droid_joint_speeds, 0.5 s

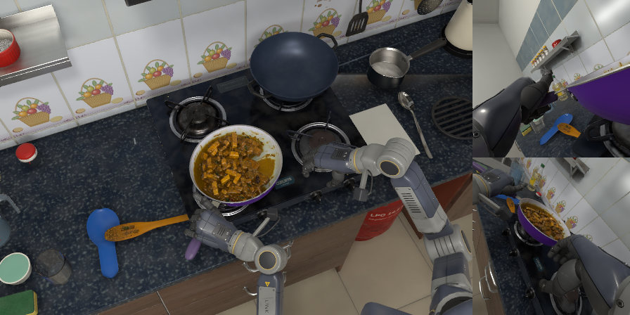R joints 39 61 -40 97 63 -90 -7, 540 -167 263, 13 12 -98, 75 63 18, 47, tips 15 16 125, 21 78 125, 4 78 125, -12 78 121, -28 80 109. L joints -42 24 17 93 -80 -68 70, 585 158 197, 65 39 -65, -42 -53 -74, 0, tips 54 -100 78, 22 -34 69, 5 -35 64, -12 -34 56, -29 -44 64. Torso joints 600. Base. Camera 33 230 1351, 50 -17 -85, -36 -93 -2

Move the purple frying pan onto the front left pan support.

[0.02, -0.01, 0.01, 0.03, 0.01, -0.01, -0.01, 0.51, 0.000, 0.000, 0.000, 0.000, 0.000, 0.000, 0.000, 0.000, 0.000, 0.000, 0.000, 0.000, 0.000, 0.000, 0.000, -0.02, 0.00, -0.01, 0.01, -0.01, -0.02, 0.00, 1.00, 0.000, 0.000, 0.000, 0.000, 0.002, -0.002, 0.000, 0.000, 0.000, 0.000, 0.001, -0.002, 0.000, 0.000, 0.000, 0.000, -0.018, -0.013, 0.001]
